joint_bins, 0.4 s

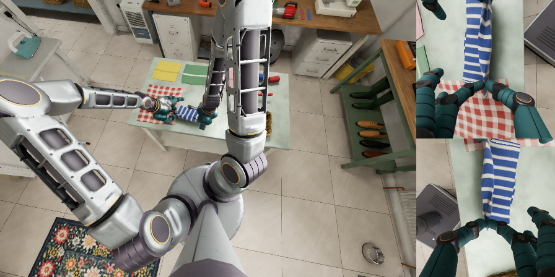R joints 1 32 -22 144 11 -13 18, 451 -304 79, 21 1 -98, 63 -76 13, 0, tips 0 -15 231, 37 124 232, 0 14 234, -37 124 232. L joints -5 56 15 109 -52 14 10, 626 -154 77, 10 -38 -92, -60 71 -36, 0, tips 0 14 231, 37 -124 233, 0 -14 233, -37 -124 232. Torso joints 225. Camera 23 -35 1041, 29 -21 -93, -58 -82 0

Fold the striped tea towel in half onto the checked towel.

71 107 76 127 162 136 96 0 128 128 128 128 128 128 128 128 128 128 128 128 132 124 155 104 147 161 112 0 128 124 126 128 128 128 128 133 126 128 128 128 127
